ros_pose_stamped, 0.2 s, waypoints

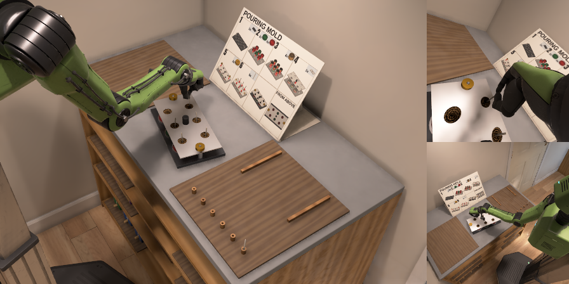R 633 -81 95, 9 -1 -100, 98 19 9, 0, tips 17 36 106, 19 51 108, 6 43 70, -10 41 62. Base. Camera -383 -888 1120, 59 41 -69, 58 -81 1
pose: {position: {x: 0.6332, y: -0.0815, z: 0.0953}, orientation: {x: 0.635, y: 0.771, z: 0.026, w: 0.040}}
gripper: {position: 0.0000}
thumb: {thumb_x: 0.0171, thumb_y: 0.0361, thumb_z: 0.1062}
index: {index_x: 0.0191, index_y: 0.0511, index_z: 0.1084}
middle: {middle_x: 0.0061, middle_y: 0.0432, middle_z: 0.0704}
ring: {ring_x: -0.0099, ring_y: 0.0407, ring_z: 0.0621}
base: {forward: 0.0000, left: 0.0000, turn_left: 0.000}

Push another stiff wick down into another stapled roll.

pose: {position: {x: 0.6355, y: -0.0803, z: 0.0945}, orientation: {x: 0.635, y: 0.772, z: 0.023, w: 0.032}}
thumb: {thumb_x: 0.0173, thumb_y: 0.0381, thumb_z: 0.1055}
index: {index_x: 0.0193, index_y: 0.0491, index_z: 0.1073}
middle: {middle_x: 0.0060, middle_y: 0.0432, middle_z: 0.0703}
ring: {ring_x: -0.0099, ring_y: 0.0407, ring_z: 0.0625}
